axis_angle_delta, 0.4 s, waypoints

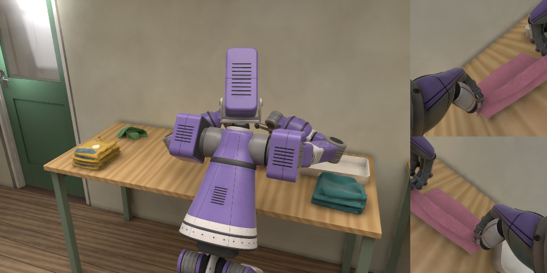R 526 -47 100, -9 -1 -100, 99 5 -9, 0, tips 16 41 122, 21 57 125, 4 55 124, -12 52 122. L 535 149 100, -9 0 -100, -99 6 9, 0, tips 17 -41 123, 20 -57 125, 4 -54 125, -13 -51 122. Base. Camera -1086 -351 879, 85 35 -39, 38 -93 -1

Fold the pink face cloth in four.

right position: 3.7 -0.1 -1.4; rotation: 0.01 1.00 0.00 6.5; thumb: 0.1 1.3 -0.5; index: 0.0 -1.0 -0.4; middle: 0.0 -0.3 -0.1; ring: 0.0 0.0 0.0
left position: 3.5 -0.1 -1.4; rotation: 0.09 1.00 0.00 6.9; thumb: 0.0 -1.5 -0.6; index: 0.0 1.1 -0.4; middle: 0.1 0.3 -0.1; ring: 0.0 0.0 0.0
base: 0.0 0.0 0.0
